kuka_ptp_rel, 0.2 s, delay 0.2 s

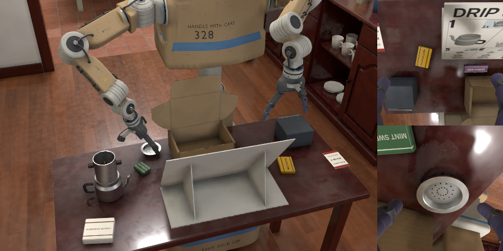R joints 76 67 -122 112 -42 0 -74, 212 -325 52, -14 35 -93, -93 -38 0, 97, tips 0 -57 146, 0 57 147. L joints 114 -9 -127 53 -71 42 -118, 480 97 299, 0 0 -100, 0 -100 0, 126, tips 0 75 146, 0 -74 147. Torso joints 555. Base. Camera 1451 -526 1091, -76 23 -61, 28 96 0

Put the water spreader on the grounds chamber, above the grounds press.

R: GRIP(97.9)
